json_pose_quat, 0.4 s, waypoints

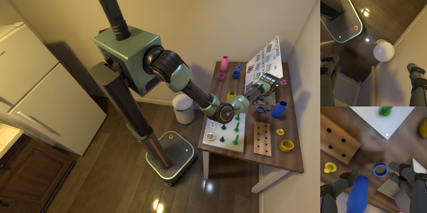R 492 -501 108, 9 -3 -100, 36 93 1, 59, tips 0 -39 145, 12 37 147, -12 37 146. L 346 257 123, 0 0 -100, 50 87 0, 126, tips 0 75 145, 12 -74 147, -12 -74 147. Base. Camera -219 -645 994, 28 57 -77, 72 -66 -23
{"right": {"position": [0.492, -0.501, 0.108], "rotation": [0.047, 0.184, 0.982, -0.004], "gripper": 0.059, "thumb": [0.000, -0.039, 0.145], "index": [0.012, 0.037, 0.147], "middle": [-0.012, 0.037, 0.146]}, "left": {"position": [0.346, 0.257, 0.123], "rotation": [0.001, -0.258, -0.966, 0.002], "gripper": 0.126, "thumb": [0.000, 0.075, 0.145], "index": [0.012, -0.074, 0.147], "middle": [-0.012, -0.074, 0.147]}, "base": [0.000, 0.000, 0.000]}

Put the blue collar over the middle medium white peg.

{"right": {"position": [0.522, -0.510, 0.072], "rotation": [0.051, 0.183, 0.982, -0.009], "thumb": [0.000, -0.038, 0.145], "index": [0.012, 0.038, 0.147], "middle": [-0.012, 0.038, 0.146]}, "base": [0.000, 0.000, 0.001]}
